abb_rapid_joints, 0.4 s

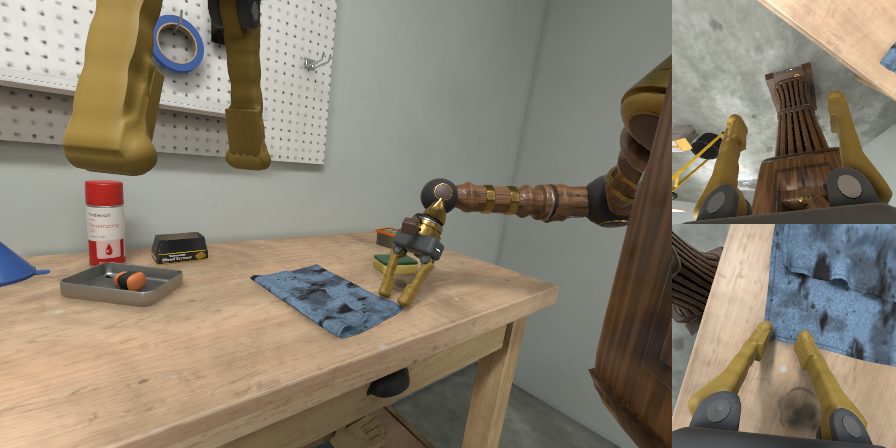R joints 131 123 40 117 -93 -69 -51, 296 -453 24, 30 36 -88, 77 -64 0, 30. L joints 146 -8 40 90 -20 -60 48, 430 -17 264, 0 1 -100, 0 -100 -1, 100. Torso joints 466. Camera 330 146 265, 15 -97 -20, -98 -17 9
T_ROB_R: MoveAbsJ [131.5,122.9,40.4,116.8,-93.5,-68.9,-51.3], vmax, fine, tool0;
T_ROB_R: g_MoveTo 29.8;
T_ROB_L: MoveAbsJ [145.9,-7.7,40.1,89.9,-19.6,-59.7,48.0], vmax, fine, tool0;
T_ROB_L: g_MoveTo 100.0;
Set_torso [466.4];

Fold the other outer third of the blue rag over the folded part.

T_ROB_R: MoveAbsJ [130.6,123.0,43.1,120.1,-93.2,-70.5,-48.3], vmax, fine, tool0;
T_ROB_R: g_MoveTo 30.0;
T_ROB_L: MoveAbsJ [145.9,-7.7,40.1,90.0,-19.6,-59.6,48.0], vmax, fine, tool0;
